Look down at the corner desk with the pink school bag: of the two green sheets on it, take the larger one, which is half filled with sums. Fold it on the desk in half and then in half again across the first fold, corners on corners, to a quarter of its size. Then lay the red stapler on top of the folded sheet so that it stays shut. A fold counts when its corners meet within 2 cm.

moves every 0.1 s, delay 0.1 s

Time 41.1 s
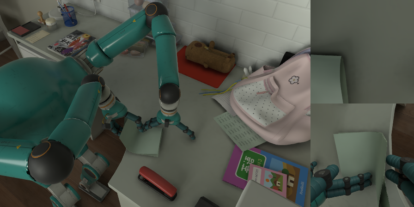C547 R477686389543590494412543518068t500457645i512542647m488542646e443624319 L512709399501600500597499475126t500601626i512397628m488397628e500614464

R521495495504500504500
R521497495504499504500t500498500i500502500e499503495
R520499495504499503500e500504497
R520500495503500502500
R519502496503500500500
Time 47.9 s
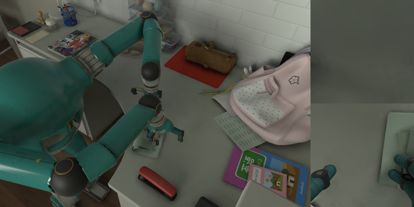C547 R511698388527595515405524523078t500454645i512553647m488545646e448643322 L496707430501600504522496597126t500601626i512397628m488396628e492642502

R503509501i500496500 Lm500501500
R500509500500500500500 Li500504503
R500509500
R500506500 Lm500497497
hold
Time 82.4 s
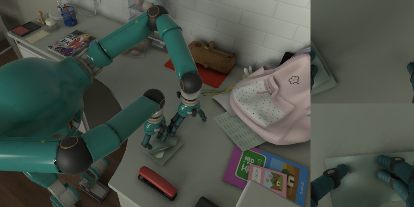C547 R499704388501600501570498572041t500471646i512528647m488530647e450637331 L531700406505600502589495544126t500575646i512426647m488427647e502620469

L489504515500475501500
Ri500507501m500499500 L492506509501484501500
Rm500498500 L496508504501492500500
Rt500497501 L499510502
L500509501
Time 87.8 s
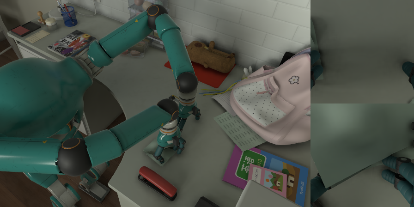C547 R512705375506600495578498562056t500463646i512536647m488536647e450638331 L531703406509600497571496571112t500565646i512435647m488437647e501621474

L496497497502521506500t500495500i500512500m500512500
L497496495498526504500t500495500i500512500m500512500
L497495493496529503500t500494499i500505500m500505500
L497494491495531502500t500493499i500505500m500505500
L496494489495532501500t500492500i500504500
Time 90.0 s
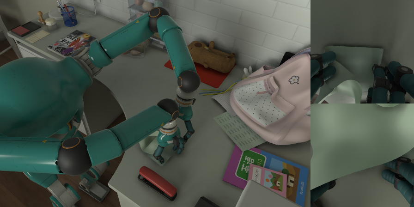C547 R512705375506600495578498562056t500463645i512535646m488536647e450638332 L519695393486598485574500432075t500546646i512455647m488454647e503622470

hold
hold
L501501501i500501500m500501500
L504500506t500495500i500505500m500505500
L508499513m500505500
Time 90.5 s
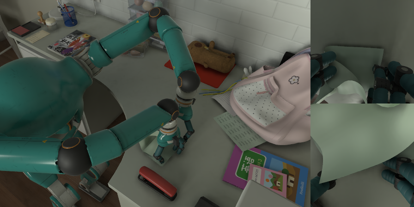C547 R512705375506600495578499562056t500463645i512536646m488536647e450638332 L519695393486598485574500432074t500546646i512455647m488455646e503622471

L510497521i500505500m500505500
Ri500500501 L507493526t500496500i500505500m500505500
L498489525t500495500i500504500m500505500
L489487521t500497500m500502500
L487489515t500489498i500508499m500508499
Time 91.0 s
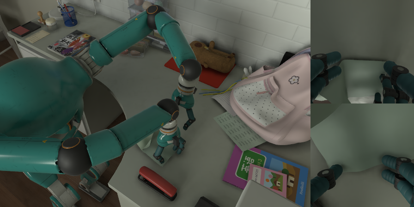C547 R512705375506600495578498562056t500463645i512536646m488536647e450638332 L520691405487598485574499432059t500539646i512463647m488462647e500625481

L489493509t500497500i500503500m500503500
Ri500501501 L494497503t500501500i500500501m500501500
Lt500504501i500497501
Li500498500m500498500
Lt500501500
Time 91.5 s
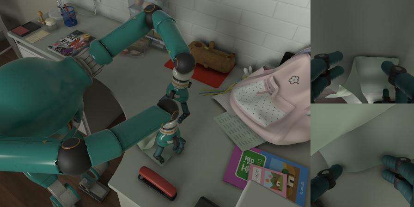C547 R512705375506600495578498562056t500463645i512535647m488536647e450638331 L516689408487598485574499432054t500536645i512465647m488465646e498627487

hold
Ri500502500 L500501501t500495500i500504500m500504500
L496501503500499500500i500505500
L492501505501497500500t500495500i500505500m500505500
L487501506503495499500t500495500i500505500m500505500
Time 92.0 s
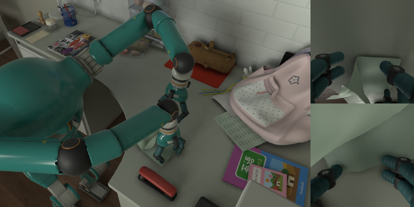C547 R512705375506600495578498562056t500463645i512536647m488536647e450638331 L516689409487598485574500433050t500534646i512467647m488467646e498628488

Rt500501501 L483502504504493498500t500497499i500502500m500501500
L482503497504493498500t500491498i500507499m500506499
L484502489504494498500t500497500i500502500m500501500
L488501487t500493499i500506499m500506499
L493501490501498500500t500503501i500499500m500500501
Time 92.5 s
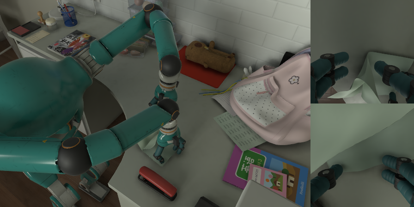C547 R512705375506600495578499562056t500463646i512536646m488536647e450638332 L506690408492599490582501442036t500526645i512473646m488472646e498627487

hold
L500501499
Lm500499500
hold
Rt500500501 L500501499t500496500i500503500m500505500
Rt500499500 L498503497t500495500i500504500e502502497
Rt500499500 L496506494t500495500m500505500
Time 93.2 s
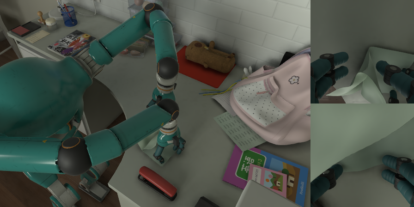C547 R512705374506600495578499562056t500463646i512536646m488536647e450638332 L505690406492599491582501443039t500529645i512473646m488472647e498625485

L497506494t500495500i500504500m500505500
Ri500501501 L498505495t500495500i500504500m500505500
L499503497t500495500i500504500m500505500
Rt500500501 Lt500495500i500504500m500505500
Lt500495500i500504501m500505500
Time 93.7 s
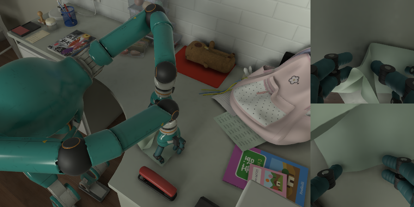C547 R512705375506600495578498562056t500463645i512536647m488536647e450638332 L503693403492599491582502443023t500520645i512479646m488481647e499625482

Lt500495500i500504500m500505500
Lt500495500i500504500m500505500
Lt500495500i500505500m500506500
Lt500495500i500505500m500506500
Rt500501500 Lt500495500i500505500m500506500
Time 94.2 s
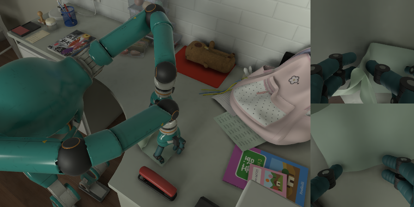C547 R512705375506600495578498562056t500463646i512536647m488536647e450638332 L503692403492599491582501443010t500513645i512484646m488487647e499625482

Lt500495500i500505500m500506500
Lt500495500i500505500m500506500
Ri500501500 Lt500495500i500505500m500506499
Rt500501500 Lt500494499i500506500m500507499
Rt500501500 Lt500498499i500506500
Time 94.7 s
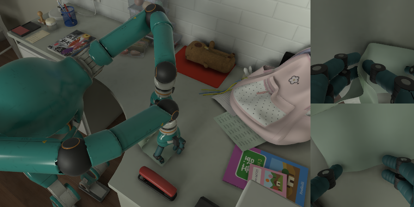C547 R512705375506600495578498562056t500463645i512536647m488536647e450638331 L503692403492599491582501443000t500509647i512490647m488493648e499625482

Rt500500501 Li500507499m500504498
Rt500500501 Li500508499
L505500498t500488495i500508496m500510495
L510499495t500479490i500514493m500517492
L515500492t500470483i500520488m500524487
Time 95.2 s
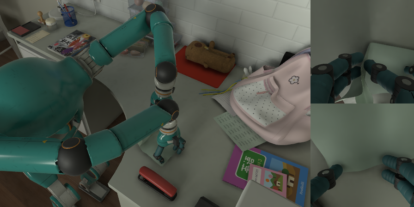C547 R512705375506600495578498562056t500463646i512536646m488536647e450638332 L504692403492599491582501443000t500510647i512494648m488493648e500624482

L518501490500498500500m500525487
L520504490
Ri500500501 L520507490500498501500
Rt500499500 L518509490499497501500
Rt500500499 L515510489
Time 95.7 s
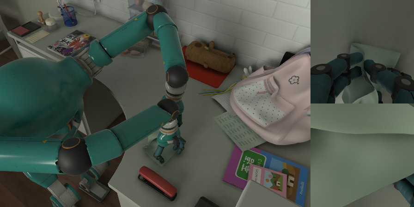C547 R512705375506600495578499562056t500463646i512537646m488536647e450638332 L512693398491599491583502445000t500510647i512493648m488494648e502622475

Rt500500499 L513511490500498500500
Rt500501500 L511512491501497500500
Rt500501501 L510512492
L509511494
L508510495
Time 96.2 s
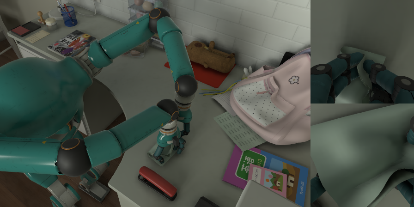C547 R512705375507600496578497562056t500463645i512536647m488536647e450638331 L519699393490599490586503449000t500510647i512493648m488494648e504621467

L506509496
Ri500499500 L504506498
L503504499
Le502505501
L503503500
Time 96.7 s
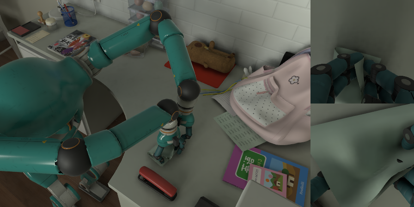C547 R512705374506600496579498562056t500463645i512537647m488536647e450638331 L521701391490599490586503449000t500510647i512493648m488493648e504622464

Rt500500501
Ri500498500
L502505501500499497500
L501508501500497493500
L501511501501496491500
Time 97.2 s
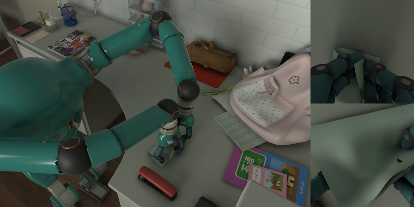C547 R512705374506600495579498562056t500463646i512537647m488536647e450638332 L521702391492599489586502449000t500510647i512493648m488493648e505623465

Ri500497500 L501513500501497491500
L502512501501498493500
Lt500470482m500525488
R500507501501499500500 L504511501t500475485i500517491m500521490
Ri500496500 L505511500t500488493i500506496m500508496
